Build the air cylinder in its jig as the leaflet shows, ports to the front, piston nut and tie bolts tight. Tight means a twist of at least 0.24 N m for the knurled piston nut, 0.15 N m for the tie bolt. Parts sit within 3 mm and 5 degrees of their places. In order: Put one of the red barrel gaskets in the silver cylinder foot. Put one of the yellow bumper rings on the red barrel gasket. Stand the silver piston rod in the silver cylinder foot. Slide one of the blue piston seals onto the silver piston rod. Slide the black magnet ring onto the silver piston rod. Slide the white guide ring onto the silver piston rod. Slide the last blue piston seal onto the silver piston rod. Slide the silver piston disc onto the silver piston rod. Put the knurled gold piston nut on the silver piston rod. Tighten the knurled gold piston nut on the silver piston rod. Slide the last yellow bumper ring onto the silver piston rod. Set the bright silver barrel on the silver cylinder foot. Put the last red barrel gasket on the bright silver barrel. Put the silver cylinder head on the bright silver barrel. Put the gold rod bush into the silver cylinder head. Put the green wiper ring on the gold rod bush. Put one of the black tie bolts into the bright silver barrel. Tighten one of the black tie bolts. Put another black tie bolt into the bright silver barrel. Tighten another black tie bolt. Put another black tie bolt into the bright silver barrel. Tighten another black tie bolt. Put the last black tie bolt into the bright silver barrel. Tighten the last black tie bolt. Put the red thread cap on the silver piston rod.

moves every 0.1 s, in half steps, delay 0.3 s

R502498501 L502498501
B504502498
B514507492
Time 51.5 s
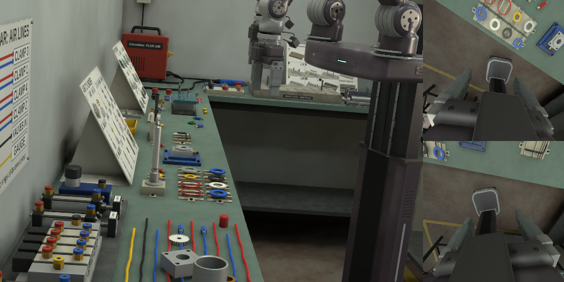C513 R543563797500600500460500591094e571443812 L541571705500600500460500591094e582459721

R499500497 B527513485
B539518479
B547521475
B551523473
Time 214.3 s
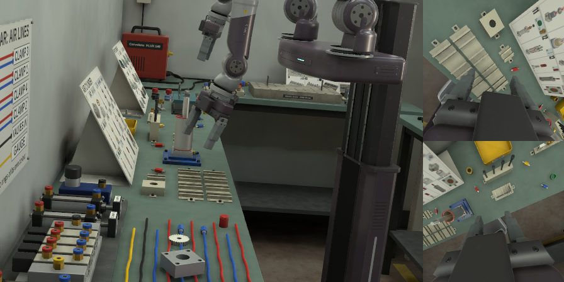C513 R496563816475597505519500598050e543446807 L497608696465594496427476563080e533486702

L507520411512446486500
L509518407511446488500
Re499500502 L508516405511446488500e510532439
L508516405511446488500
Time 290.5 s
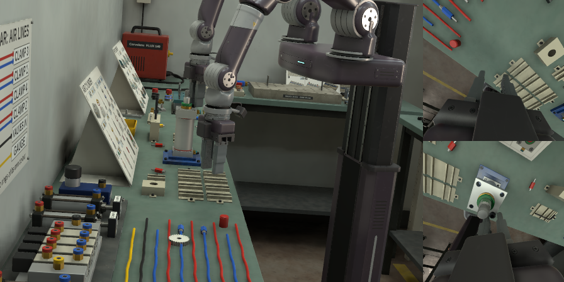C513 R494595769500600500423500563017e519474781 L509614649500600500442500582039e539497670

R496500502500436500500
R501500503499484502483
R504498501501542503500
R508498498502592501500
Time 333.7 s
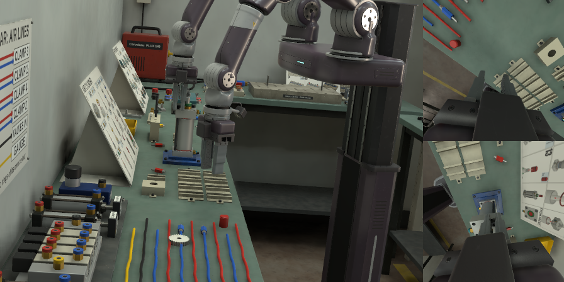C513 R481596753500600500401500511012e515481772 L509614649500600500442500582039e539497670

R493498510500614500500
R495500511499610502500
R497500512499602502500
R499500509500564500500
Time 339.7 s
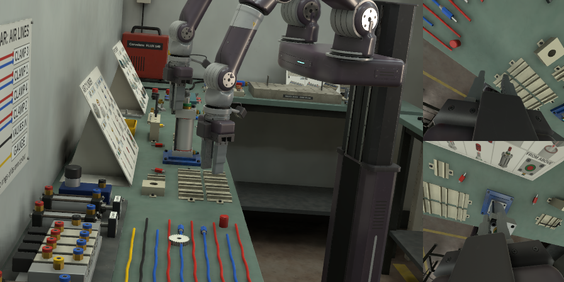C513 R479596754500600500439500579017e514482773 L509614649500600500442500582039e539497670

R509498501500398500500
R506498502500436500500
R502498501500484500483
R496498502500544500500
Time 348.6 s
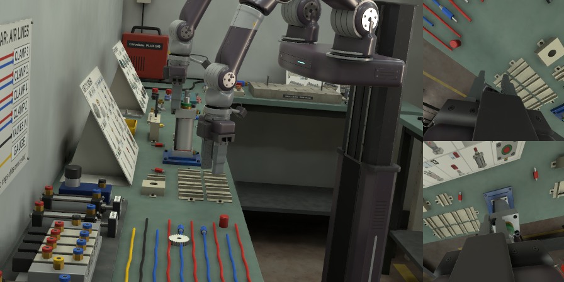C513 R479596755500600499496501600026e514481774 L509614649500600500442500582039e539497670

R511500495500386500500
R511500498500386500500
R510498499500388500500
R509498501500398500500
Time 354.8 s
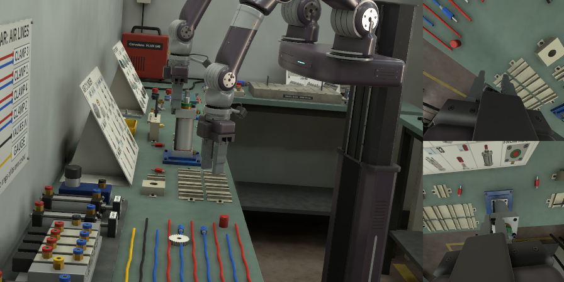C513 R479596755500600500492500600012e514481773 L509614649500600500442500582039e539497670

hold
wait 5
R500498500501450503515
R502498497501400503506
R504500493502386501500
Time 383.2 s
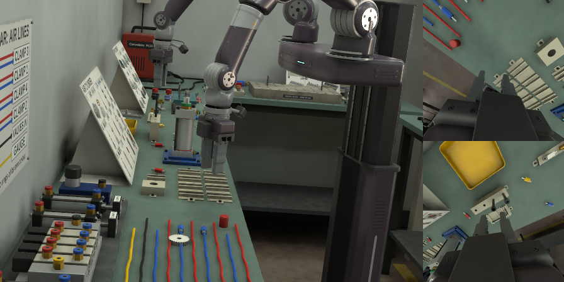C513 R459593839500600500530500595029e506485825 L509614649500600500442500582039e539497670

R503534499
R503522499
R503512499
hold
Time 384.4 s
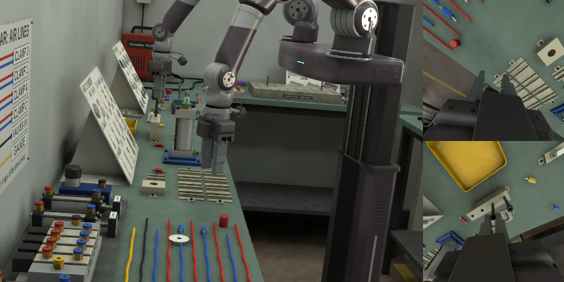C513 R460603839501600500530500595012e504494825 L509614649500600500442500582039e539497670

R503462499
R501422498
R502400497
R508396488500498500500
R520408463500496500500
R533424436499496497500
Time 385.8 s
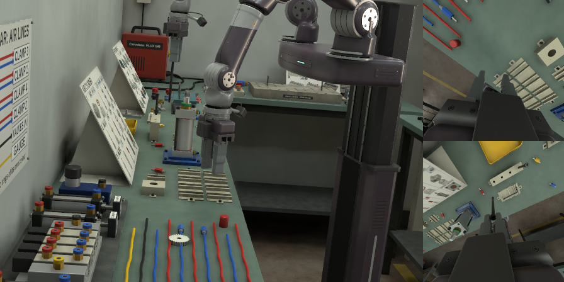C513 R475565807499600501523499597012e525458805 L509614649500600500442500582039e539497670

R551472409497494498500
R553474410498494499500
R551474409498496499500
R545472407498494499500
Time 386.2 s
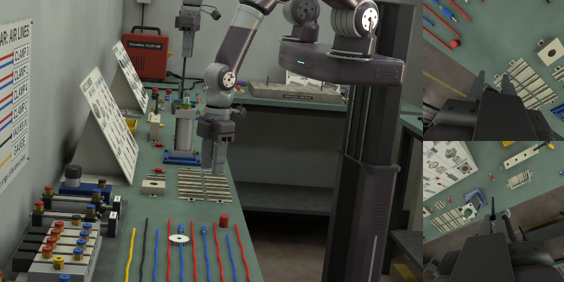C513 R486558786500600501518499598012e534451796 L509614649500600500442500582039e539497670

R528470404498494499500
R509476407497494498500
R494512433
R487546465497498501500
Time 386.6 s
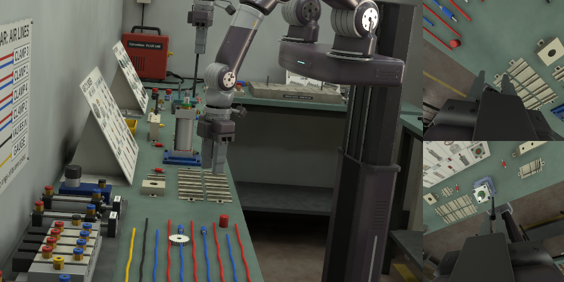C513 R494553768499600502514498599012e540449790 L509614649500600500442500582039e539497670

R489536488499498502500
R497512501
R505500503
hold
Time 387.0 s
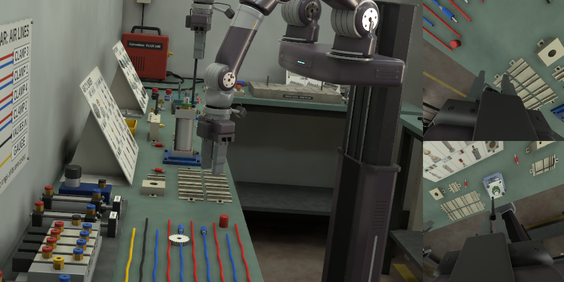C513 R492558755500600501512499599012e536453781 L508614649500600500442500582039e539497670

hold
hold
R498500503
hold
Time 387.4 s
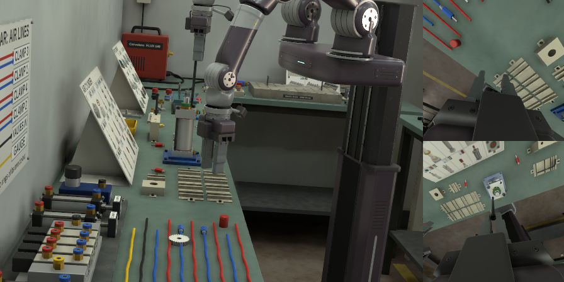C513 R493558755500600501512499599012e537453781 L509614649500600500442500582039e539497670

hold
hold
R511506502
R516512501
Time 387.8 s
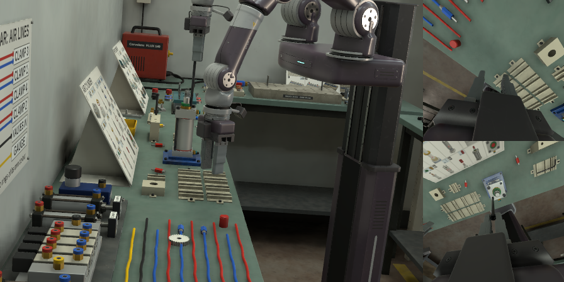C513 R492558755500600501512499599012e536453781 L509614649500600500442500582039e539497670

R513512502
R506510502
R503510502
R501510503
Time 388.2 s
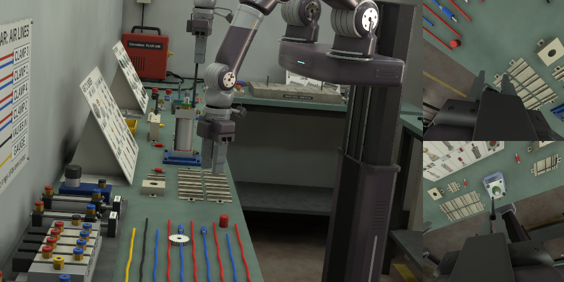C513 R494560755500600501511499599012e536453781 L509614649500600500442500582039e539497670

hold
hold
hold
hold
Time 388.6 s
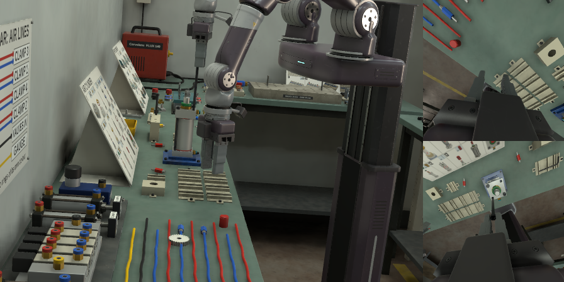C513 R494563755500600501512499599012e535455780 L509614649500600500442500582039e539497670

hold
R502498504
R504498505
hold
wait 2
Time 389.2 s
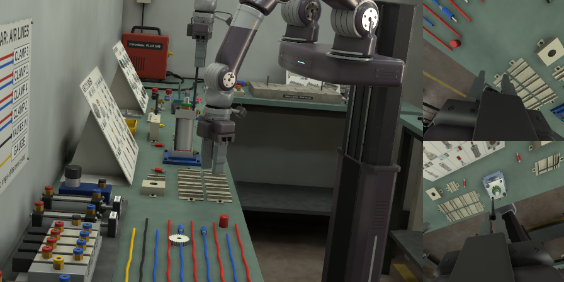C513 R495562755500600501512499599012e536454780 L509614649500600500442500582039e539497670

R502534501
R501570503
R498590503500500500500
R497596505
R499588504500500500500
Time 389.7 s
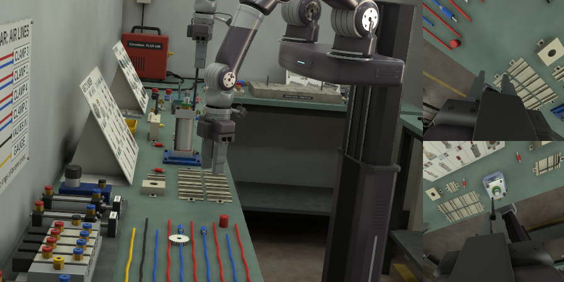C513 R495566755500600501512499599012e534456779 L509614649500600500442500582039e539497670

R504570505
R504538505
R504512505
hold
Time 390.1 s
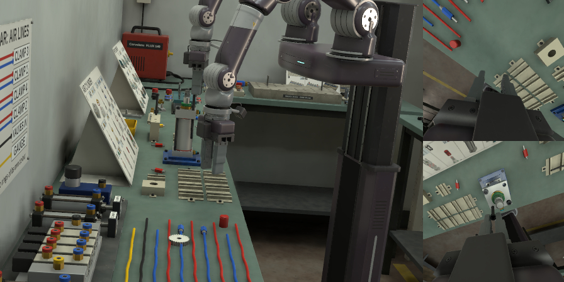C513 R494588755501600501512499599012e523471773 L509614649500600500442500582039e539497670

hold
R504508505
R505516503
R505520503
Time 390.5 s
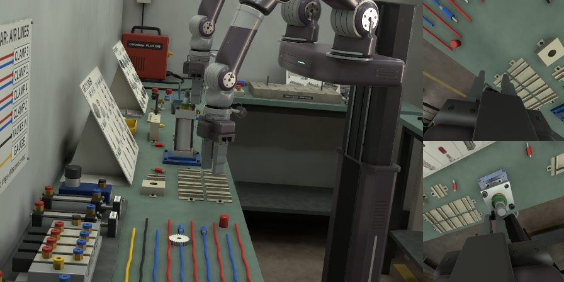C513 R494591756500600501512499599012e523472773 L509614649500600500442500582039e539497670

R505520503
R505512503
hold
hold
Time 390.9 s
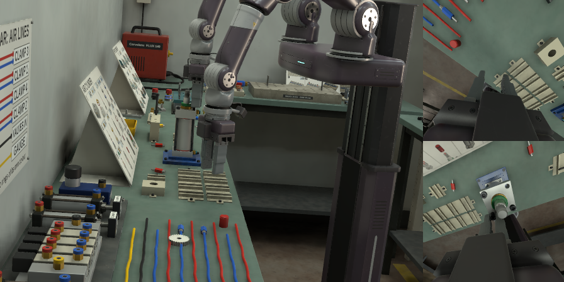C513 R494594755500600501512499599012e522475772 L509614649500600500442500582039e539497670

R503500502
R503492502
hold
hold
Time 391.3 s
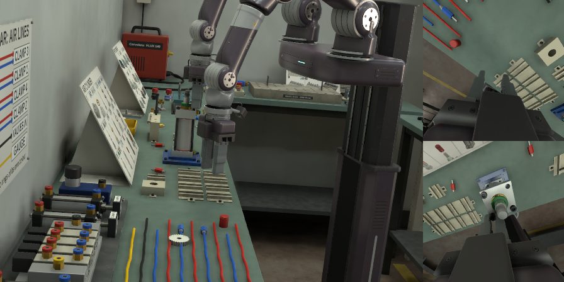C513 R495594755500600501511499599012e522475772 L509614649500600500442500582039e539497670

R503506502
R502514501
R501510503
hold
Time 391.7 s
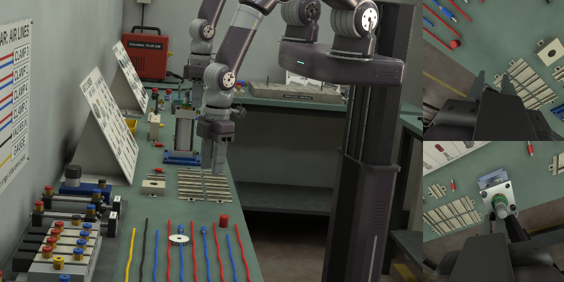C513 R495594755501600501512499599012e522474772 L509614649500600500442500582039e539497670

hold
hold
R500500500500548500500
R499498497500596500500
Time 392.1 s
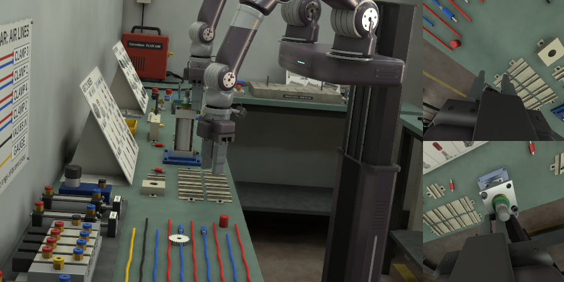C513 R495596755501600501511499599012e521476771 L509614649500600500442500582039e539497670

R499498497500612500500
R497498498500612500500
R497500501500610500500
R497500501499600502500
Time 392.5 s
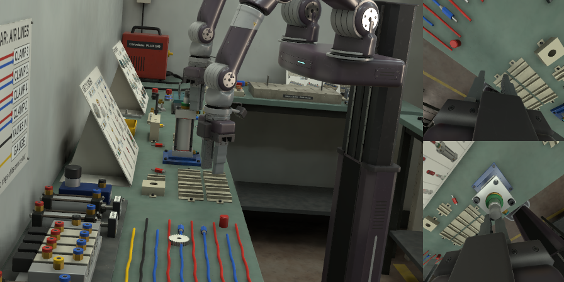C513 R494596754501600501556499583012e521476771 L509614649500600500442500582039e539497670

R499498502499564502500
R501498503500518500514
R505498503500462500505
R508498503499418502500
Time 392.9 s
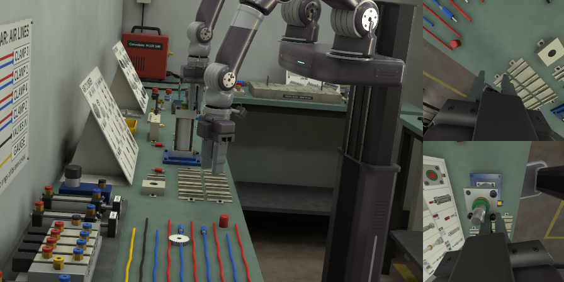C513 R493596754501600499598499520012e521477771 L509614649500600500442500582039e539497670

R509498504501400503500
R508498506501398503500
R507498507499398502500
R506498509500398500500
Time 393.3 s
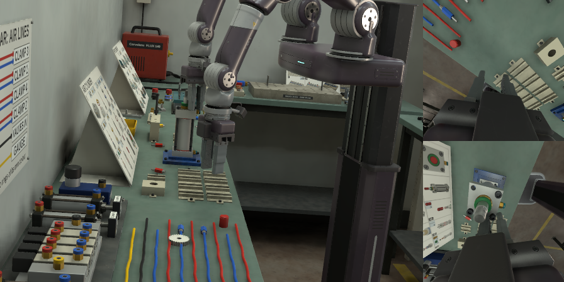C513 R494596754501600500584499554017e521476771 L509614649500600500442500582039e539497670

R504498512500400500500
R502500511500410500500
R503500507500444500500
R502498504500486500483
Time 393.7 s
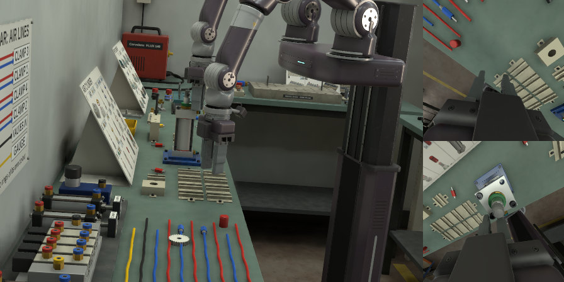C513 R495596755500600500511500599017e522475772 L509614649500600500442500582039e539497670

R501496498500542500500
R499498494500592500500
R497498493500612500500
R497498493500616500500
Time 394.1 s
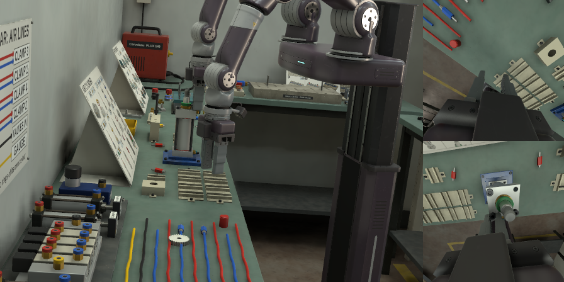C513 R495596756500600500500500600012e522475772 L509614649500600500442500582039e539497670

R495498497499616502500
R494496498499614502500
R493496500500612500500
R493498500500602500500
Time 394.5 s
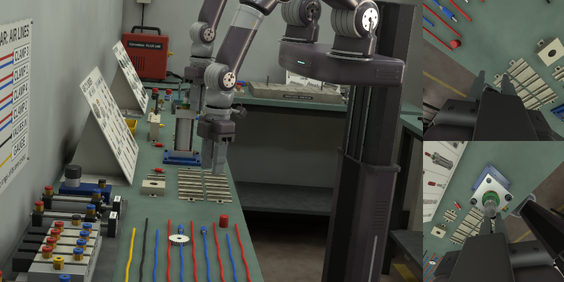C513 R495596753500600500577500564012e521476771 L509614649500600500442500582039e539497670

R496498502499564502500
R499496504499516502515
R506496506500458500506
R510498507502408501500
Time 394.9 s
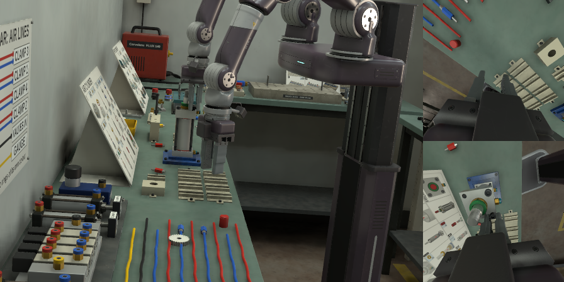C513 R493596753500600500600500499012e521477771 L509614649500600500442500582039e539497670

R510500507500388500500
R508498506500386500500
R509498508500386500500
R508500510500386500500
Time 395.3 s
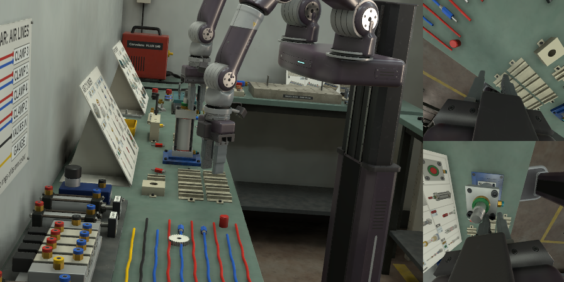C513 R494596754500600500590500543018e521476771 L509614649500600500442500582039e539497670

R504500512500388500500
R502498511500398500500
R503498507500436500500
R502500504500484500482
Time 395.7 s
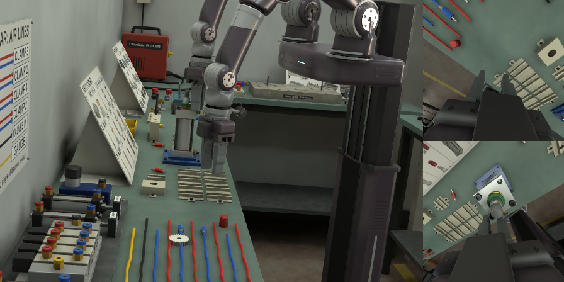C513 R495596755500600500514500599018e522475772 L509614649500600500442500582039e539497670

R501500498500544500500
R500498493500592500500
R499498494500612500500
R498498496500614500500
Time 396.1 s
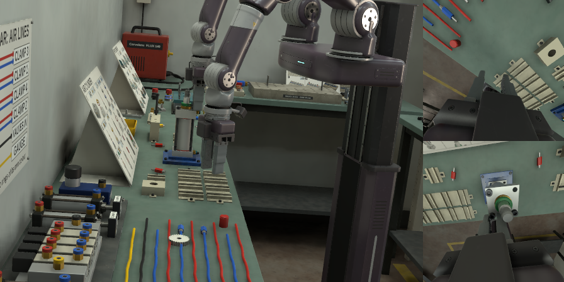C513 R495596756500600500492500600012e521475772 L509614649500600500442500582039e539497670

R495498497499614502500
R494498498499614502500
R493498500499612502500
R492498502499602502500
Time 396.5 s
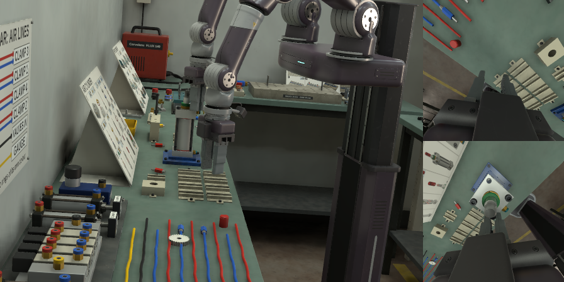C513 R494596754500600500577500564012e521476771 L509614649500600500442500582039e539497670

R495498504499564502500
R499498504500526500500
hold
hold
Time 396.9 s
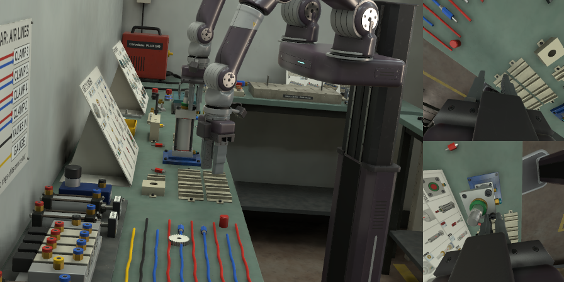C513 R493596753500600500600500502012e521477771 L509614649500600500442500582039e539497670

R504496505500450500515
R508496506500400500506
R510496507499386502500
R510498507500386500500
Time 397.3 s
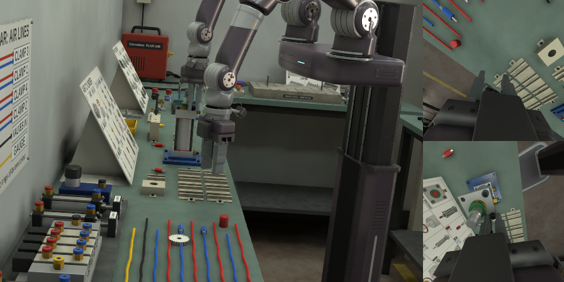C513 R493596753500600500599500511027e521477771 L509614649500600500442500582039e539497670

R511498509500386500500
R508500510500386500500
R504500512500390500500
R502500511500398500500
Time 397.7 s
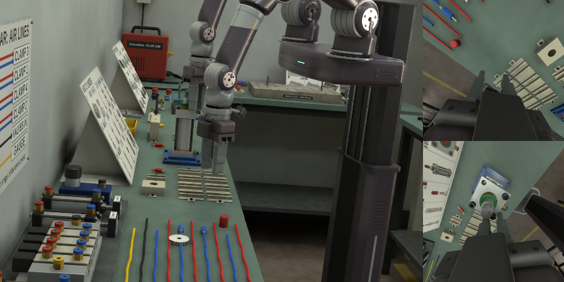C513 R495596754500600500563500578018e522476771 L509614649500600500442500582039e539497670

R503500507500436500500
R503498502502482501482
R501498498500542500500
R499498494500592500500
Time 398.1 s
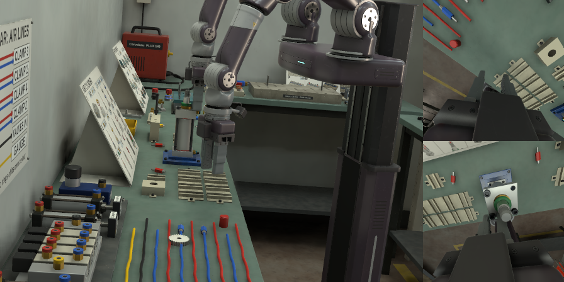C513 R495596756500600499490501599018e521475772 L509614649500600500442500582039e539497670

R499498494500612500500
R496498495500616500500
R495496497500616500500
R494496498499614502500
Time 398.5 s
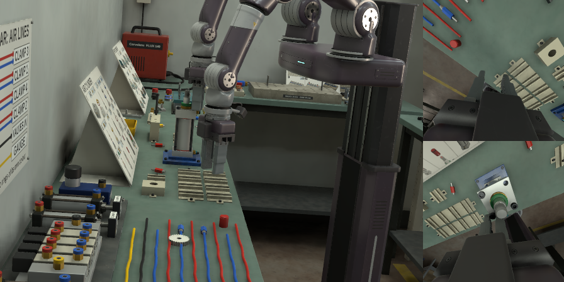C513 R495596754500600500542500591012e522476771 L509614649500600500442500582039e539497670

R493496500499612502500
R493496500499602502500
R496496502499564502500
R499496504499516502514
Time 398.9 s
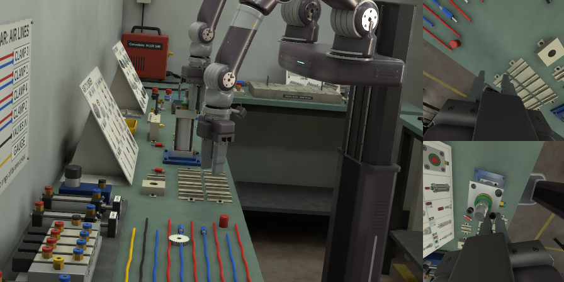C513 R494596753500600500597500526012e521476771 L509614649500600500442500582039e539497670

R505496503500458500505
R509498504500408500500
R509500504500388500500
R510498507500386500500
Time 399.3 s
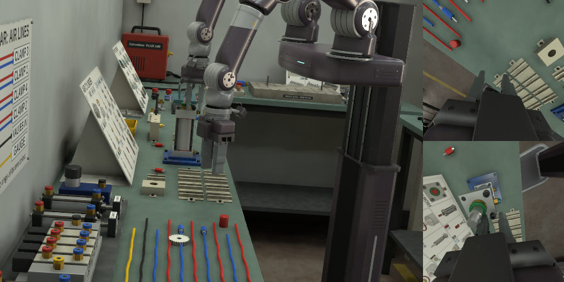C513 R493596753500600500600500504027e521476771 L509614649500600500442500582039e539497670

R509498508500386500500
R507498512500386500500
R506498513500390500500
R504498512500400500500
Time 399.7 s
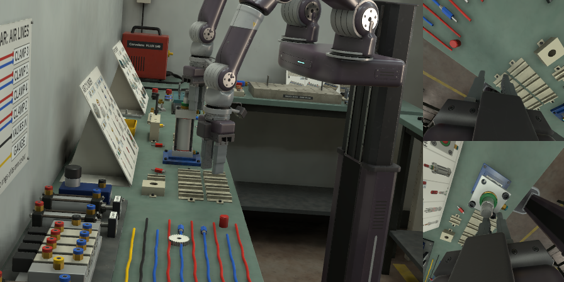C513 R495596754500600500554500584017e522476771 L509614649500600500442500582039e539497670

R503500507500436500500
R501500503500482500483
R501498498500542500500
R501498496500592500500
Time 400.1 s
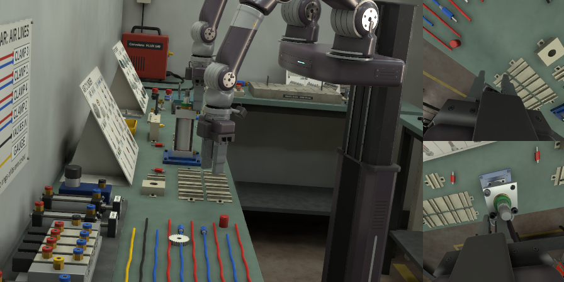C513 R495596756500600500487500599017e522475772 L509614649500600500442500582039e539497670

R500498493500612500500
R497498493500614500500
R495498497500614500500
R494498498499614502500
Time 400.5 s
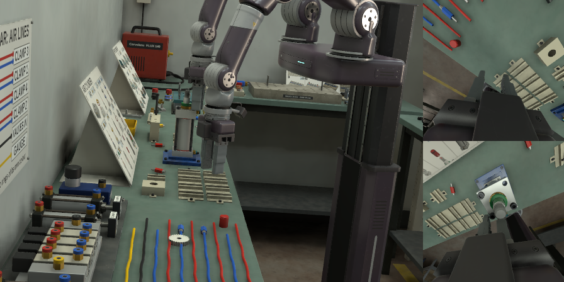C513 R495596754500600500542500591012e522476771 L509614649500600500442500582039e539497670

R493498500499612502500
R493498503499602502500
R498498503499564502500
R499498504500524500500
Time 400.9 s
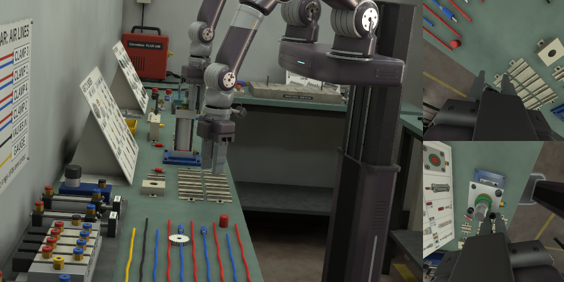C513 R494596753500600500593500536012e521476771 L509614649500600500442500582039e539497670

R502498504500506500500
R502498504
hold
hold
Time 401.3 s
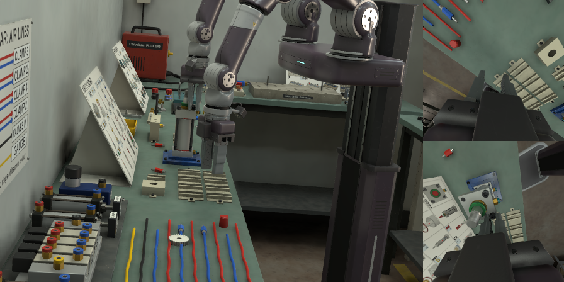C513 R493596753500600500600500496012e521476771 L509614649500600500442500582039e539497670

R506498506502450501514
R510500507502400501505
R510500507500386500500
R507498507500386500500
R506496509500386500500
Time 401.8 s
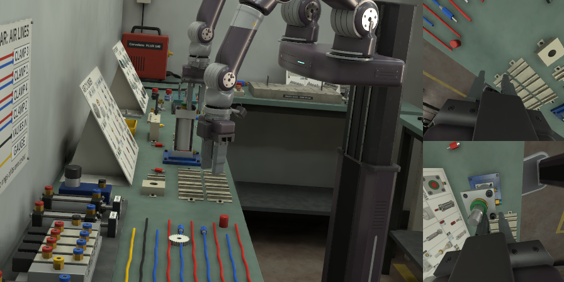C513 R494596754499600500595500533017e521476771 L509614649500600500442500582039e539497670

R506498509500386500500
R505498511500388500500
R504498512500398500500
R504498508501436498500
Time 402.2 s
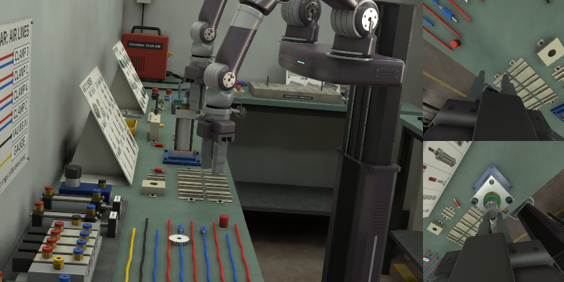C513 R495596755499600500545501589017e522476771 L509614649500600500442500582039e539497670

R503498502503482499483
R501500498500542500500
R502500494499592502500
R499500494500614500500
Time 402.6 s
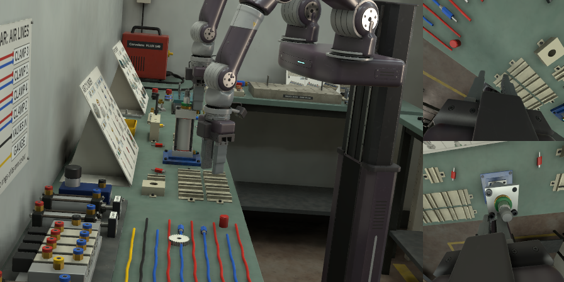C513 R495595756500600500487500599016e522475772 L509614649500600500442500582039e539497670

R498500496500616500500
R497500498500614500500
R496498499499614502500
R494500501499612502500
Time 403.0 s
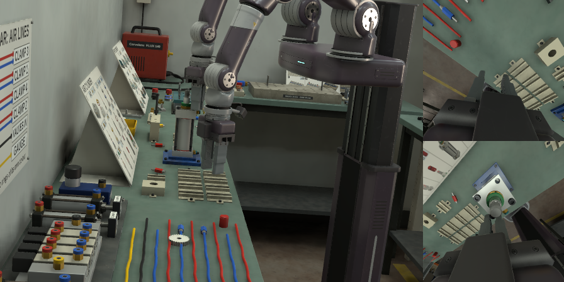C513 R495596754500600500551500586012e522476771 L509614649500600500442500582039e539497670

R493500503500604500500
R497500505500566500500
R499500504499518502514
R506500506500458500505
